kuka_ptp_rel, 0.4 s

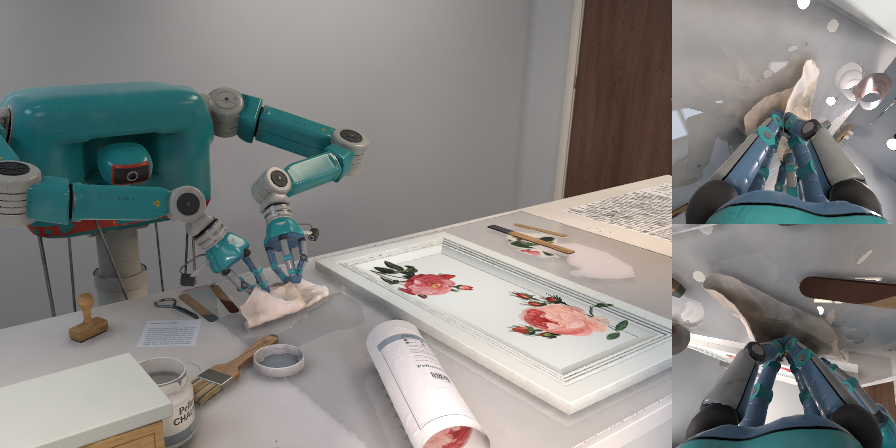R joints 79 19 -78 81 63 -48 -41, 516 106 43, 34 51 -79, -62 75 22, 1, tips 0 -4 124, 6 0 128, 0 10 126, -9 0 128. L joints 49 60 -64 127 -154 68 140, 477 206 32, 68 -16 -72, 47 84 25, 1, tips 0 6 126, 8 0 128, 0 -9 126, -7 0 126. Torso joints 479. Camera 1605 -476 566, -78 54 -30, 57 82 1

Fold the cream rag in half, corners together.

R: GRIP(0.0)
L: GRIP(0.0)
